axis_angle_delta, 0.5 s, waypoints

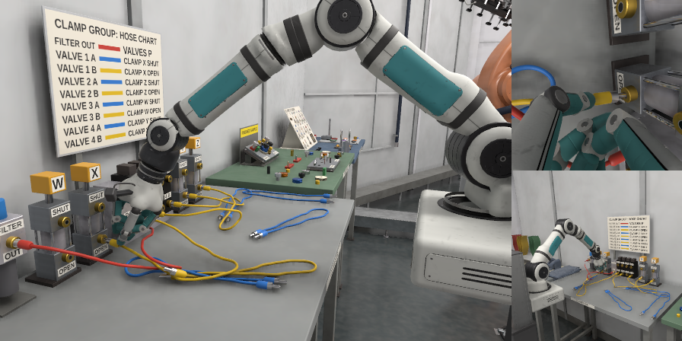R 758 195 65, 41 15 -90, 56 -82 12, 26, tips 0 -16 147, -20 7 93, 16 21 146, -12 16 149, 12 4 124. Base. Camera 159 806 393, 40 -89 -22, -91 -41 1

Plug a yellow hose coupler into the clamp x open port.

position: -0.6 0.7 -0.3; rotation: -0.03 -0.38 -0.92 10.5; gripper: 2.3; thumb: 0.0 0.0 0.0; index: 0.0 0.0 0.1; middle: 0.0 0.0 0.0; ring: 0.2 -0.3 -0.3; little: 0.0 0.0 0.0
base: 0.0 0.0 0.0
